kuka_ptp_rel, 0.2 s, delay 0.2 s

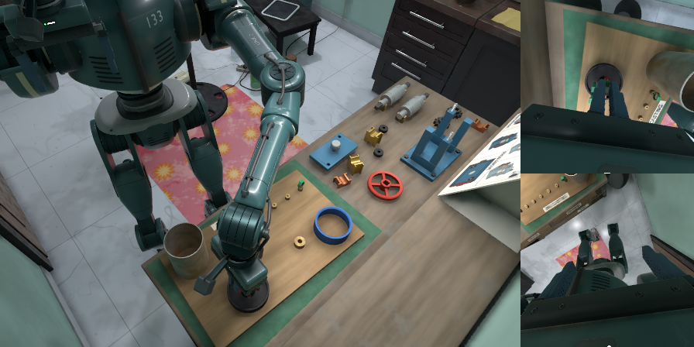R joints 136 37 -82 119 -40 101 -91, 246 -109 420, 0 0 -100, 0 -100 0, 110. L joints 88 6 -96 49 96 -79 -35, 595 28 117, 2 -10 -99, -98 -21 0, 8. Torso joints 436. Base. Camera 842 -41 808, -54 26 -80, 43 90 1

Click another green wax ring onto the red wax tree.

L: PTP_REL {A1 -0.18, A2 -0.21, A3 0.00, A4 -0.42, A5 -0.06, A6 0.10, A7 -0.21}
L: GRIP(7.1)
